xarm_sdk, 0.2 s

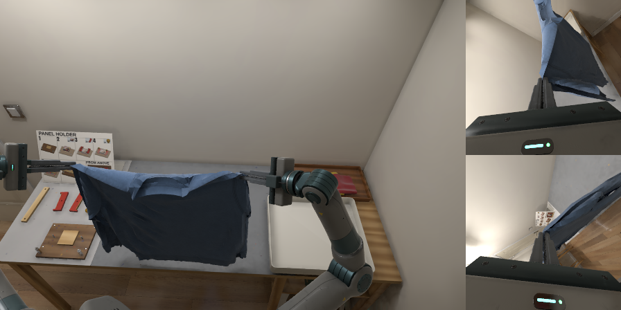R 540 -264 652, 53 70 -47, -67 1 -74, 4. L 545 279 655, 52 -71 -47, -67 1 -74, 2. Base. Camera -80 -245 1349, 71 2 -70, 5 -100 2
right.set_servo_cartesian([539.8, -264.0, 652.3, -122.5, 28.4, -53.9])
right.set_gripper_position(27)
left.set_servo_cartesian([545.1, 278.8, 655.3, -122.6, -28.1, -127.2])
left.set_gripper_position(13)
base.move(0.0, 0.0, 0.0)

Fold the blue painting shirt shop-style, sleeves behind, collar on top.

right.set_servo_cartesian([539.6, -264.1, 652.8, -122.4, 28.4, -53.9])
right.set_gripper_position(0)
left.set_servo_cartesian([544.9, 279.1, 655.7, -122.4, -28.1, -127.2])
left.set_gripper_position(7)
base.move(0.1, 0.0, 0.0)
